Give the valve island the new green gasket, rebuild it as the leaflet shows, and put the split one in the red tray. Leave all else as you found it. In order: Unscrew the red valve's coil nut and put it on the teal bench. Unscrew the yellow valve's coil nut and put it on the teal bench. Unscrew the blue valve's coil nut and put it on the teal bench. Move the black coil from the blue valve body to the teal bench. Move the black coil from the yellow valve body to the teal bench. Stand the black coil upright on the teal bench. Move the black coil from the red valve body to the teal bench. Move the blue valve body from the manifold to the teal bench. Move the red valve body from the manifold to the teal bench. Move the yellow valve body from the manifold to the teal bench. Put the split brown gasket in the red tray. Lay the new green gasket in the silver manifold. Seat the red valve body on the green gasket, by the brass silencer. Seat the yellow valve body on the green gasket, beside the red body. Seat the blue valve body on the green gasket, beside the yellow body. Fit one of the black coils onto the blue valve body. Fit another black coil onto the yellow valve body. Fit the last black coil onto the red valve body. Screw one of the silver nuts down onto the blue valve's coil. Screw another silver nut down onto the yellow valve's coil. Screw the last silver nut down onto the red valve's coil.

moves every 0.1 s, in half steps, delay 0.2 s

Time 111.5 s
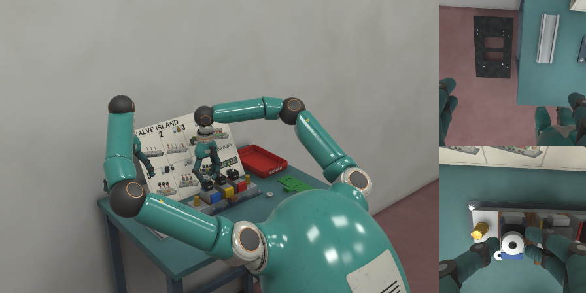C526 R483721642500600500574500567028t500477645i512522646m488521646e557662647 L428687579500600501579499561126t500575645i512426647m488426647e440664514

R500500500500496500500t500505500i500496500m500496500
R500500500500494500500t500505500i500496500
R500500500500494500500t500499500i500496500m500496500
R500500500500496500500t500499500i500496501m500496501
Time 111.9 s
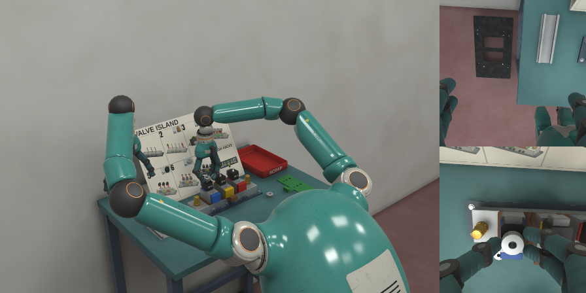C526 R483721642500600500572500569022t500480646i512519646m488518646e557662647 L428687579500600501579499561126t500575645i512426647m488426647e440664514

R502500501500494500500t500502499i500501500m500501500
R500500500500490500500t500509498i500497499m500498499
R500500500500482500500t500514495i500493497m500494497
R500500500500462500500t500515494i500491496m500492497e499502502
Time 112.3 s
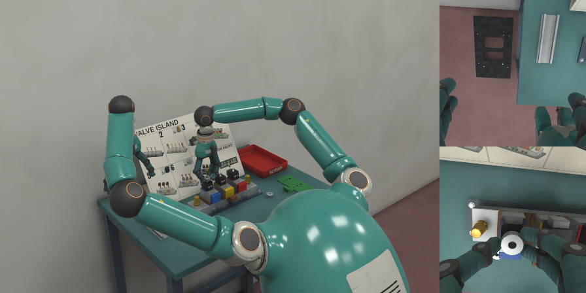C526 R483721642500600500569500572020t500480646i512517646m488516646e557663647 L428687579500600501579499561126t500575645i512426647m488426647e440664514

R502500501500442500500t500515494i500489496m500491497
R502498501500418500500t500515494m500491497
R502498501500398500500i500489496m500490497e500518513
R500498503500390500500
